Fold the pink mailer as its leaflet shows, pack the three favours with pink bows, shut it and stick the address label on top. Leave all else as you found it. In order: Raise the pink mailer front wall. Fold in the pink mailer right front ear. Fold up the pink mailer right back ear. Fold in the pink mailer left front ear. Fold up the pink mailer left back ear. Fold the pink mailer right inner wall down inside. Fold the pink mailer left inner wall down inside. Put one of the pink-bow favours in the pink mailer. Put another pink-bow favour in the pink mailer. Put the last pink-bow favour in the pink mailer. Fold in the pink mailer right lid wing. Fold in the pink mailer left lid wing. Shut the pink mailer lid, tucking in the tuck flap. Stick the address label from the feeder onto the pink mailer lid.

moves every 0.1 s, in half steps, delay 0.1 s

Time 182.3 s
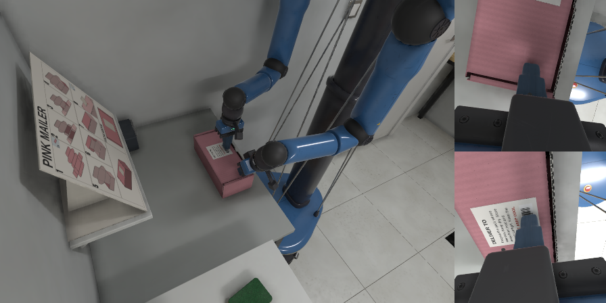C548 R514696431496600498588505547000e562646498 L528696401470587538586508550000e620646410

R478508486
R497516497
R503512503
hold
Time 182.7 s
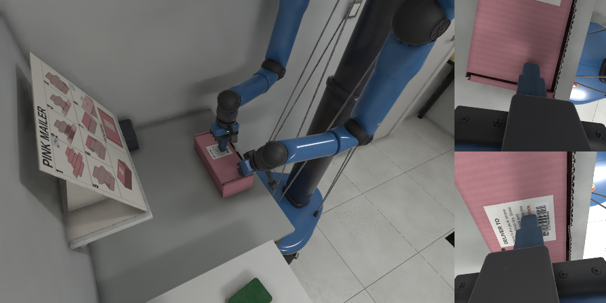C548 R510698428496600498588505547000e559646495 L528696401470587538586508550000e620646410

R501496501
R497486500
R478486488
R465496479
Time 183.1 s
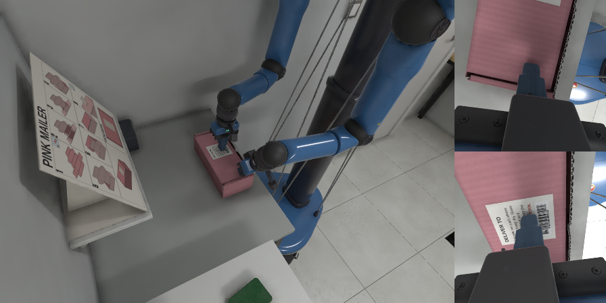C548 R510696428496600498588505547000e559646494 L528696401470587538586508550000e620646410

R478510486
R499518499
hold
hold
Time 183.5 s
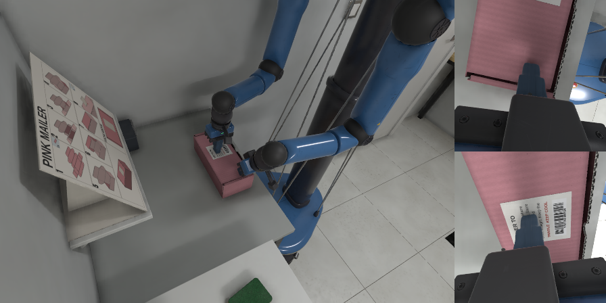C548 R506697426496600498588505547000e556645491 L528696401470587538586508550000e620646410

R503496503
R497486500
R477486487
R462496479
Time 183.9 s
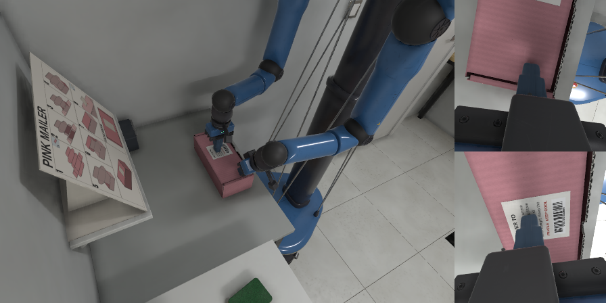C548 R505696426496600498588505547000e556645491 L528696401470587538586508550000e620646410

R477510487
R497516497
R504512501
hold
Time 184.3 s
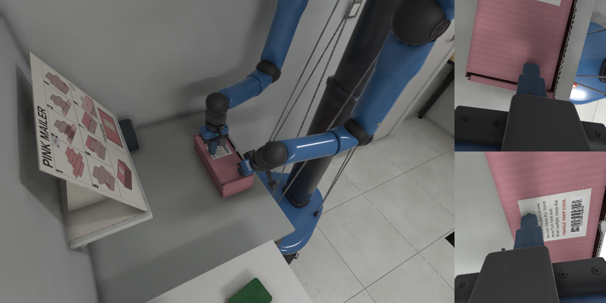C548 R501697423496600498588505547000e553644487 L528696401470587538586508550000e620646410

hold
R506482505 L504480496
R506458514500498500540 L509456490499498499540
R501450538499490504540 L522450479491484495540
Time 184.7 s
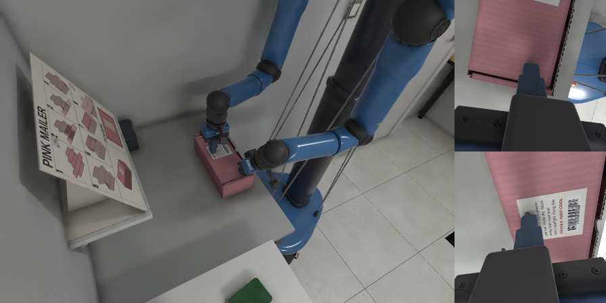C548 R502694424496600498588505547000e553644488 L529693400470588538586508550000e620646410

R498456568499480510540 L537458468484468491540
R496462585499474513540 L545464462480462493540
R495466589499472513540 L549468461478460491540
R493468588499474513540 L550470459477458490500
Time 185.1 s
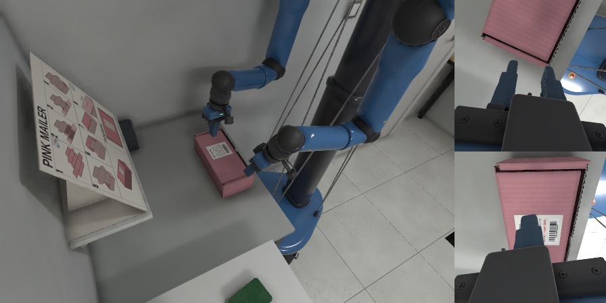C548 R501685439489599495579512560000e559646497 L537684393468593519572511568042e626645413

R492470587499474513540 L547470456477458490500
R492472587499472513540 L547470454477458490500
R493472588499472513540 L546472458478460491500
R493470588499474513540 L528482474487474494500
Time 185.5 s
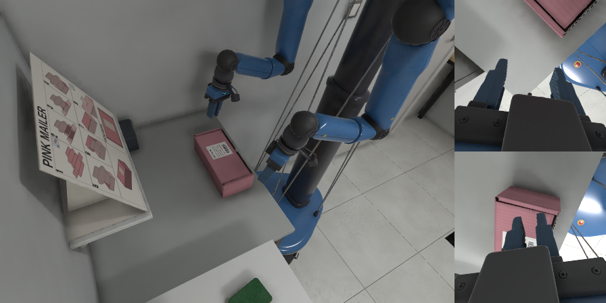C548 R499678459481598490563520575026e571646508 L548677383473596493549520585060e634644416

R494472581499476513527 L510494492
R497484548500486508500
R498496514
R497500500
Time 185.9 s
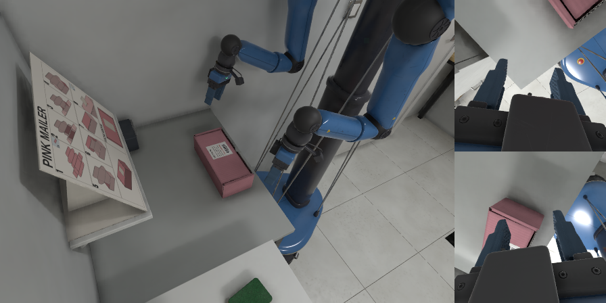C548 R499673472475596486550525583060e581645511 L550675381476596487542522588060e635643416

hold
hold
hold
hold
